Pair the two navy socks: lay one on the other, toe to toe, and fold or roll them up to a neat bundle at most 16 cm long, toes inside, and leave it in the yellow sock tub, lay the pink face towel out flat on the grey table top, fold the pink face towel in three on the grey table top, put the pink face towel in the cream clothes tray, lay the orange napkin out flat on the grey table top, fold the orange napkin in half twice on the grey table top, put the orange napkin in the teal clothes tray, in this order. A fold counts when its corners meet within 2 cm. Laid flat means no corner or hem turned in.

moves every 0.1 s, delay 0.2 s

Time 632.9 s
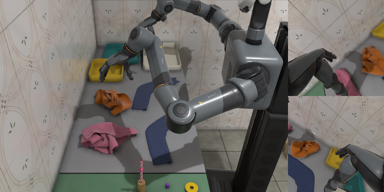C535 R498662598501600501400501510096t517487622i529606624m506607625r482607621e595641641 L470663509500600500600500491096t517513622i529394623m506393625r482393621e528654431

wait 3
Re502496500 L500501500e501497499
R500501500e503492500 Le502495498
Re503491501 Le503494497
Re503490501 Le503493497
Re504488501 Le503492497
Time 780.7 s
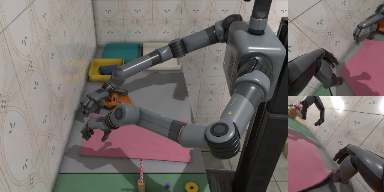C535 R432722520459584463439445443041t517518623i526575624m506575625r485576621e542665583 L451705462481598507592521466040t517482623i526425624m506425625r485425621e557651400

R497499501500503500500
R498500501
hold
hold
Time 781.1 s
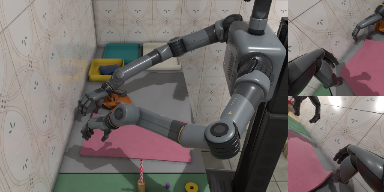C535 R430722520458583465436445446041t517518623i526575624m506575625r485576621e541664583 L451705461481598507592521466040t517482623i526425624m506425625r485425621e557651400

hold
hold
Re503506501
Re506512500
Re507514498
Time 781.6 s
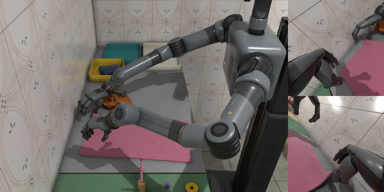C535 R430722520457583465437445446041t517518623i526575624m506575625r485576621e542665583 L451705462481598507592521466040t517482623i526425624m506425625r485425621e557651400

Re508514495
Re508515492
R501500501500501500500t500504500i500497500m500496500r500496500e508514493
R501501505501502500500i500496500
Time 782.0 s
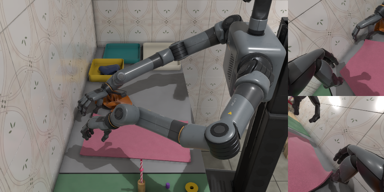C535 R430722520458583465437445446041t517518623i526575624m506575625r485576621e545671581 L451705462481598507592521466040t517482623i526425624m506425625r485425621e557651400

R501501509501502499500e505506504
R502501514502503498500t500504499i500499500r500495500
R503498515503505497500t500499500r500498500
R506493514504507496500t500501500i500499500m500499500r500497500
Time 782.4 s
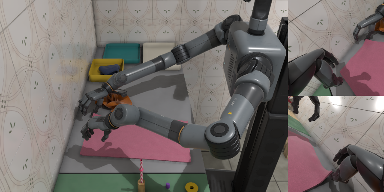C535 R430722523458584467434446447034t517522623i526572624m506572625r485572621e547674582 L451705461481598507592521466040t517482623i526425624m506425625r485425621e557651400

R508488511503509495500t501505499i500497499m500497499r500497500
R508486505503511494500t501511498i500494499m500496499
R507486499504512493500t500499501i500500501m500501500r500503500
R507486497504512493500i500502501
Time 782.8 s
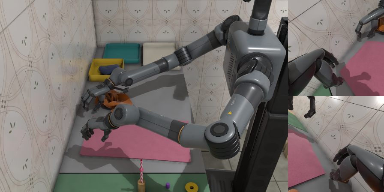C535 R433718529462589477424455454026t517527622i526569624m506569624r486567621e553681584 L451705462481598507592521466040t517482623i526425624m506425625r485425621e557651400

R507486496503512493500e503504491
R508487495503512493500t500497500
R509488494503511493500e497498494
R509492494504511492500e494495498
